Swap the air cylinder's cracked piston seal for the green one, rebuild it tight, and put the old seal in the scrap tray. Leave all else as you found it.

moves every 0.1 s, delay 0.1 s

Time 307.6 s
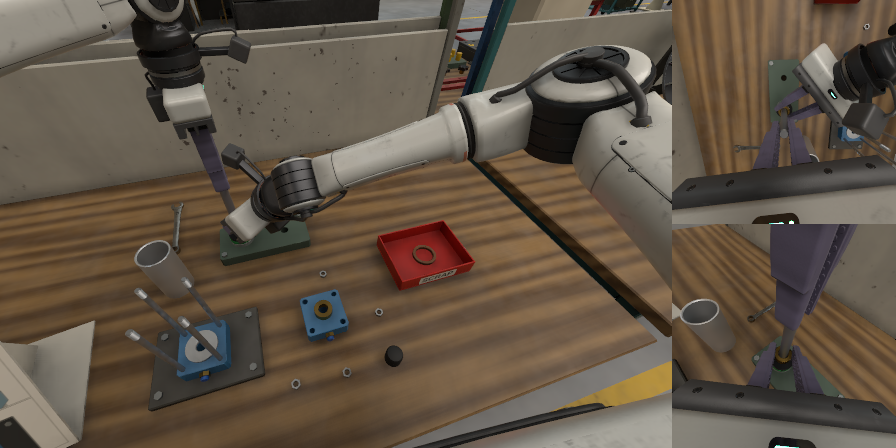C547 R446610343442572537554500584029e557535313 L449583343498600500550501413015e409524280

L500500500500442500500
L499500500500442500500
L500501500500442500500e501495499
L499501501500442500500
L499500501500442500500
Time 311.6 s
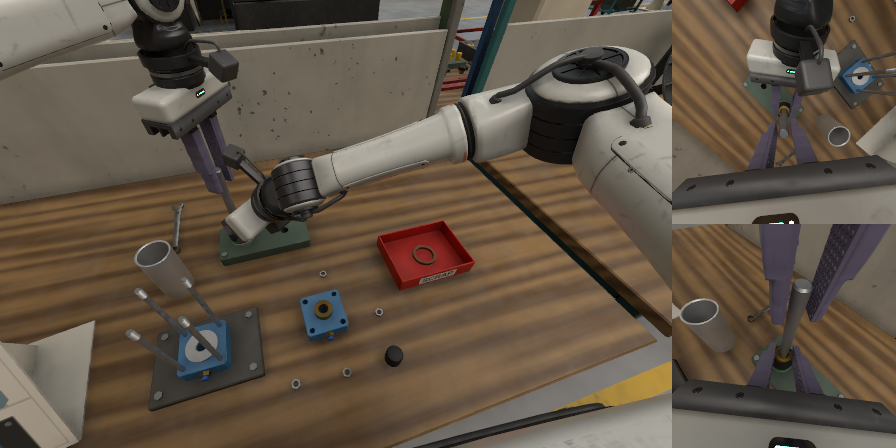C547 R446610343442572537554500584029e557535313 L449583342499600501459501409025e409525280

L499501500500557500500
L499501500500557500500e500501501
L499501501500556500500
L500500501500548500500
L500501501500537500475
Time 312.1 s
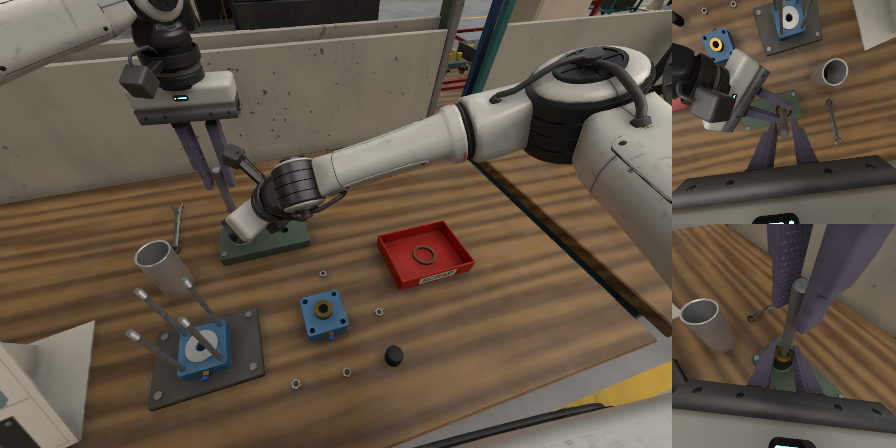C547 R446610343442572537554500584029e557535313 L448583343500600502400501493025e409526280

L500500501500520500500
L499501500500506500500
hold
hold
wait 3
L499501501499485500500e501497499
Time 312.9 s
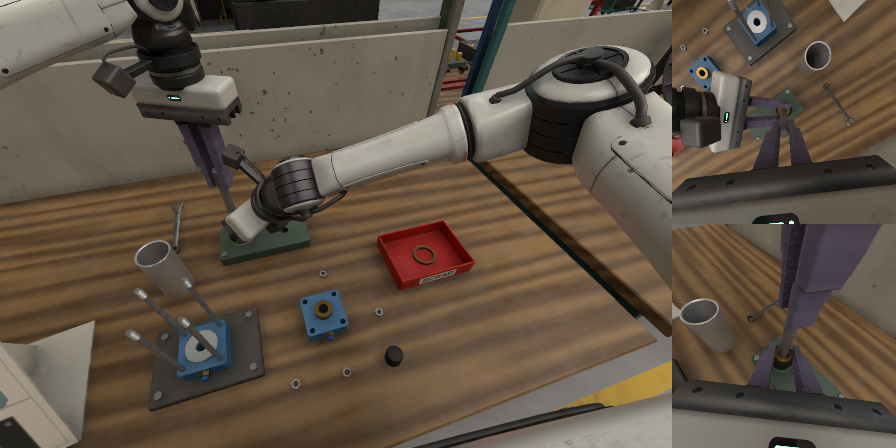C547 R446610343442572537554500584029e557535313 L448583343501600502402500519015e409527280

L499501501499469500500
L499501500500456500500
L499501500500447500500e499498499
R499506500 L499501501500443500500
L499501501500442500500e501496500
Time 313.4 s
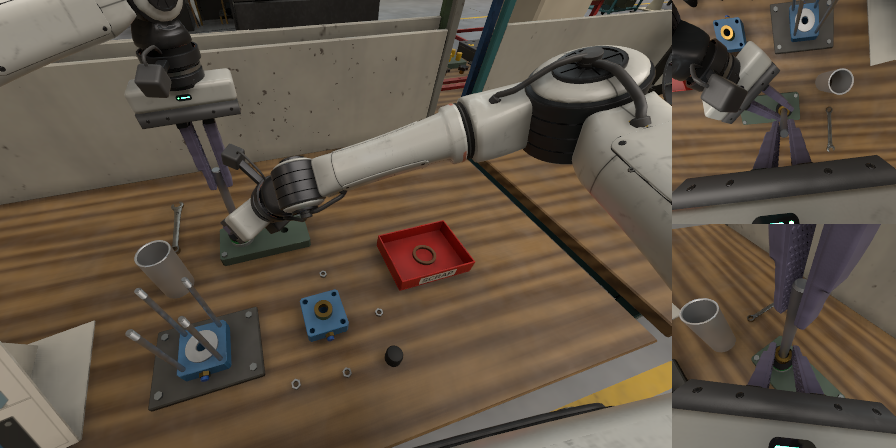C547 R446611343442572537554500584029e557535313 L448583343500600502409501458015e409526280

L499501501500442500500
L499502500500442500500
L499501500500442500500e500496499
L499501501500442500500
L499501501500442500500
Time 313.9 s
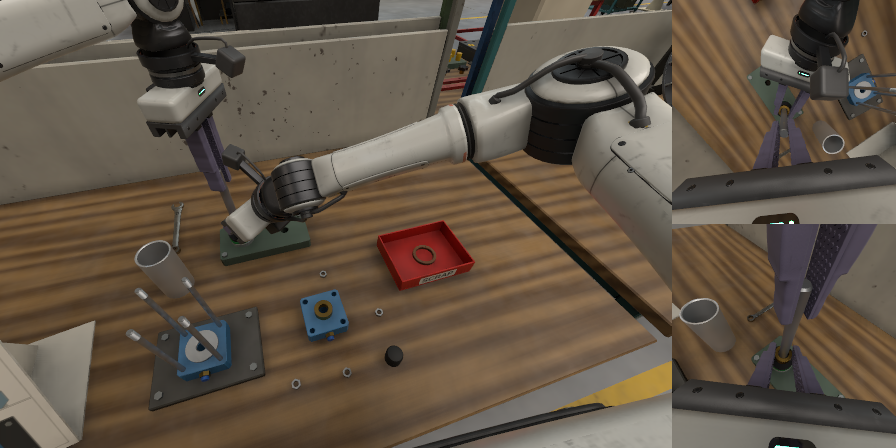C547 R446611343442572537554500584029e557535313 L449583343498600501497501400015e409525280

L499501501500442500500e501494499
L500501501500442500500
L500501500500441500500
L500501500500442500500
L499501501500442500500e500495498
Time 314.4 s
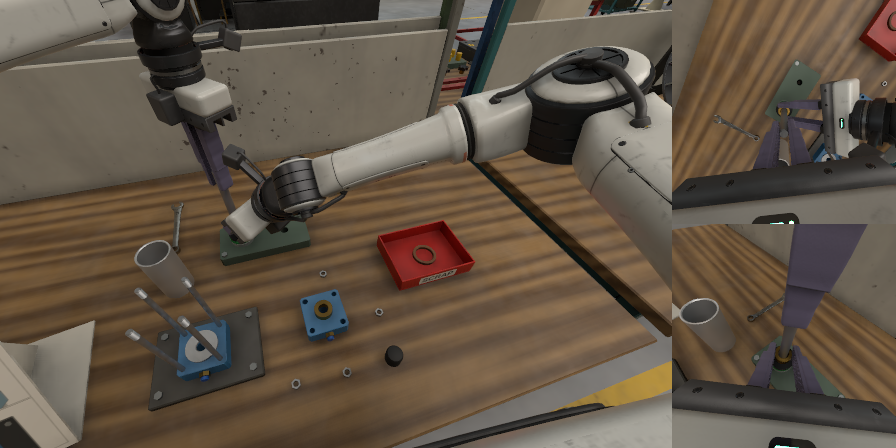C547 R446611343441572537554500584029e557535313 L450583343498600499588501453015e410523280

L499501501500442500500
L499501500500442500500
L499501500500442500500e500495499
L499501500500442500500
L500501500500442501500
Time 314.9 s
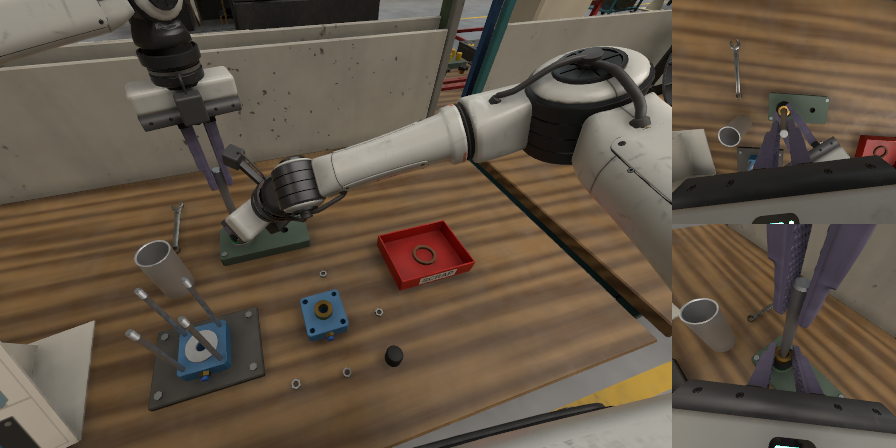C547 R446611343442572537554500584029e557535313 L449583344501600498582500557015e410521279

L500501500500442500500e501495499
L499501500500442500500
L499501500500444500500e502494499
L499501500500452500500
L499501500500462500514
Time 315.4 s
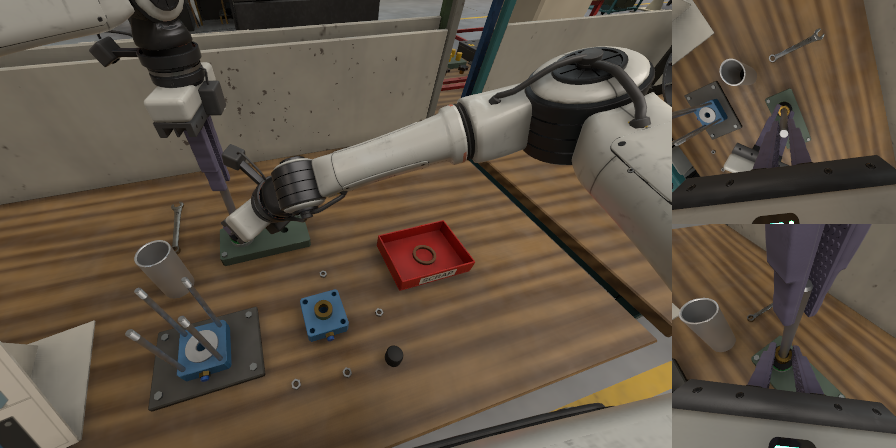C547 R446611343442572537554500584029e557535313 L448583344501600500487501599015e411518279

L499501500500478500510
hold
R499505500
hold
hold
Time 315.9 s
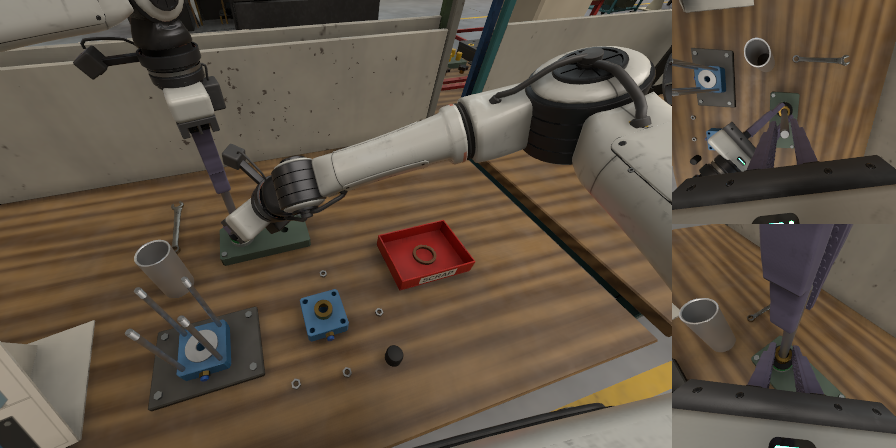C547 R446611343442572537554500584029e557535313 L448583344501600500453500588025e411517279

L500501501500503500500
L500501501500515500500
L500501501500529500500e500501501
L499501501499543500500
L499501501499553500500
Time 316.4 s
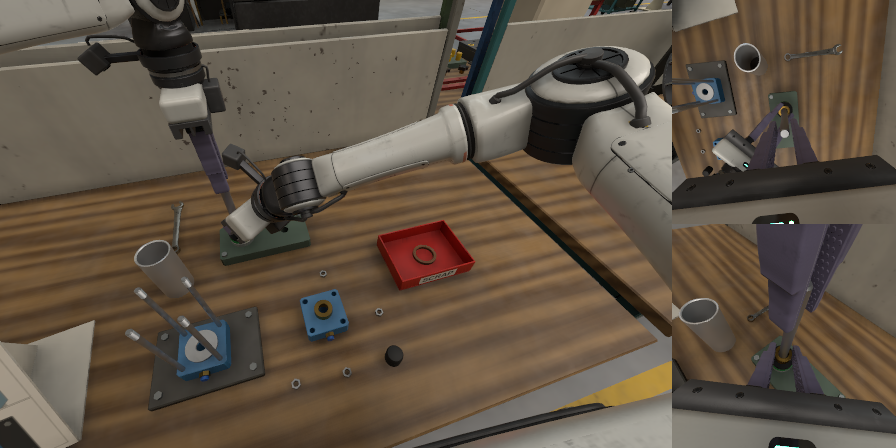C547 R446611343442572537554500584029e557535313 L448583344501600500474500597025e411518279

L500501501500557500500e498505500
L499501501500557500500
L499500501500558500500e499502500
L500501501500558500500
L500500500500557500500
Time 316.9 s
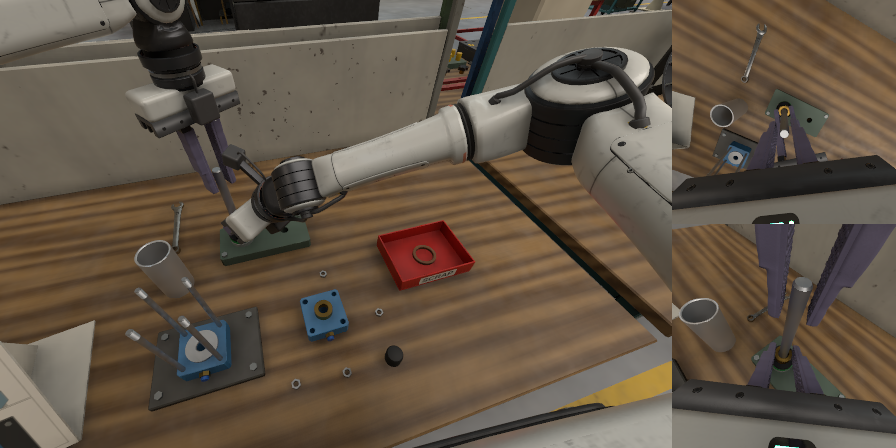C547 R446611343442572537554501584029e557535313 L449583345500600499572501569025e410520279

L500501500499557500500e500503500
L499501501499558500500
L499500501500558500500
L500501500500558500500e499503500
L500501500500557500500
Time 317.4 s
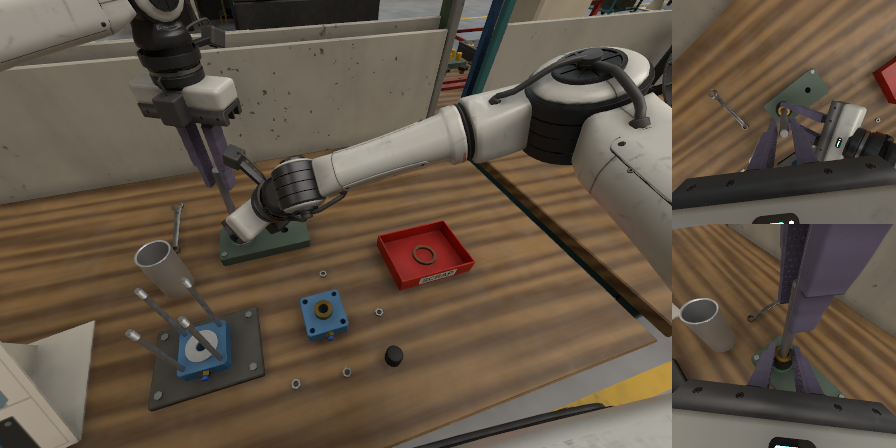C547 R446611343442572537554501584029e557535313 L450583344499600499594501467025e410523280

L499501501500557500500
L499501501500558500500e499501499
L499501501500558500500
L500500500500557500500
L500501500500557500500
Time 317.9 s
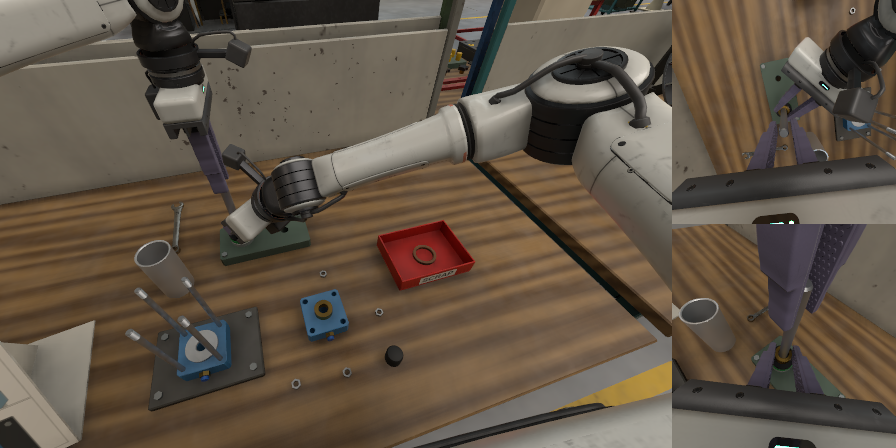C547 R446611344442572537554500584029e557535313 L449583343499600500512501401025e409524280

L499500501501558500500e499502501
L499501501500558500500
L499501501500557500500e501500501
L500501501500557500500
L500500501500556500500
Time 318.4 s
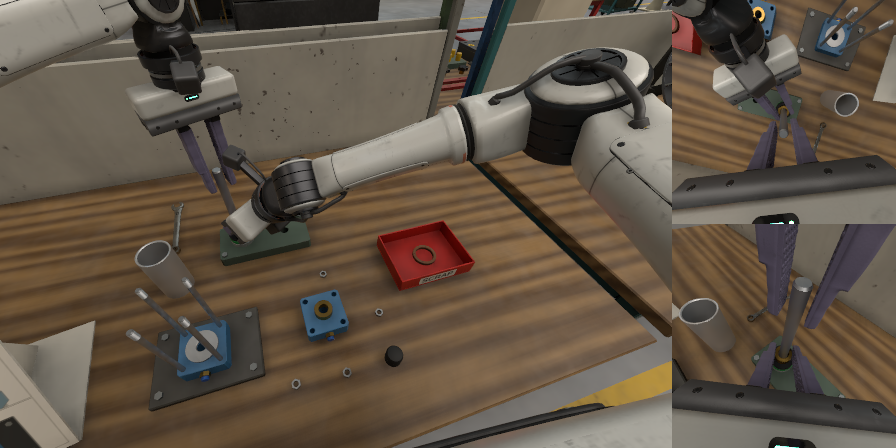C547 R446611343442572537554500584029e557535313 L448583343500600501417501444025e409526280

L500501501500548500500
L500500501500537500475e500500500
L499500500500521500500
hold
hold
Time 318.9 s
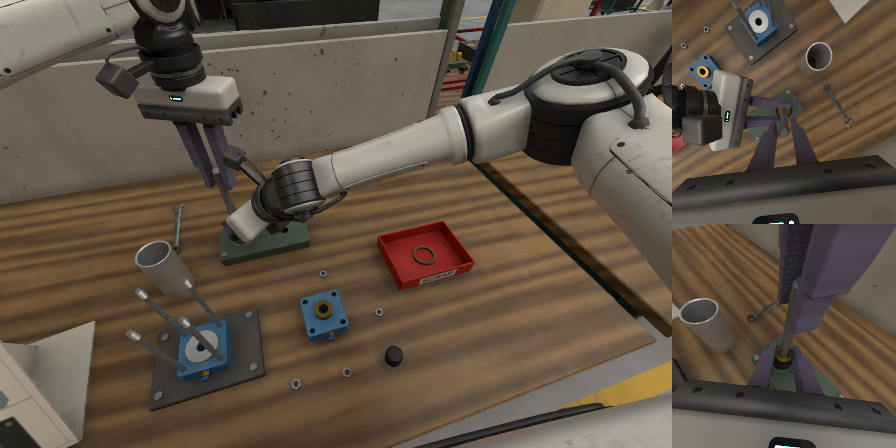C547 R446611343442572537554500584029e557535313 L448583343501600501402500519019e409527281

hold
hold
L499501501500485500500
L499501501500469500500
L499501501500455500500e500497499
R500505500 L499501501500446500500
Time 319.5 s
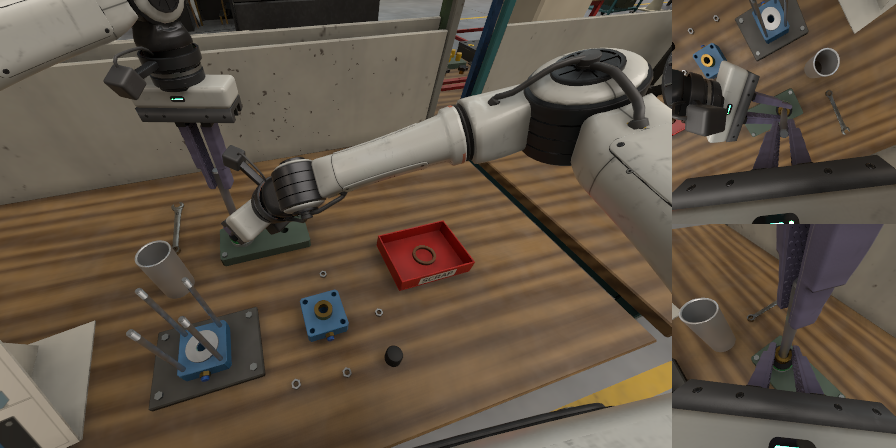C547 R446611344442572537554500584029e557535313 L448583343501600502400501497015e409527281

L499501501500443500500
L499501501500442500500e500496499
L499501501500442500500
L499501501500442500500
R499505500 L499501500500442500500e500497500
